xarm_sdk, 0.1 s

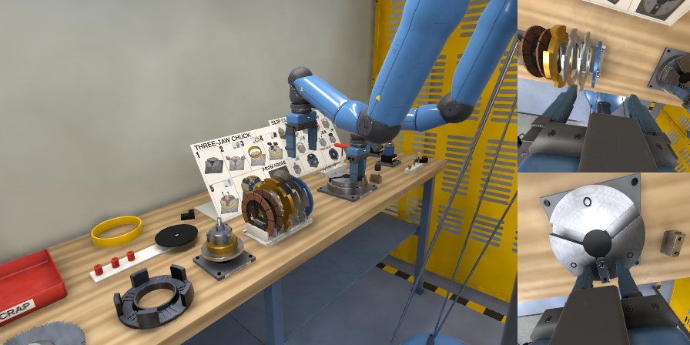R 497 -194 75, 0 0 -100, -3 -100 0, 44. L 519 114 250, 0 0 -100, 0 -100 0, 94. Base. Camera -146 899 533, 71 -63 -33, -68 -73 -7
right.set_servo_cartesian([496.8, -193.6, 74.9, -179.9, -0.1, -1.4])
right.set_gripper_position(396)
left.set_servo_cartesian([518.8, 114.1, 249.5, 180.0, 0.0, 0.0])
left.set_gripper_position(850)
base.move(0.0, 0.0, 0.0)

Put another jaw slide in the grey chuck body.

right.set_servo_cartesian([497.2, -193.7, 79.0, -179.9, -0.1, -1.5])
left.set_servo_cartesian([519.4, 113.9, 249.0, 180.0, 0.0, 0.0])
base.move(0.2, -0.1, 0.0)
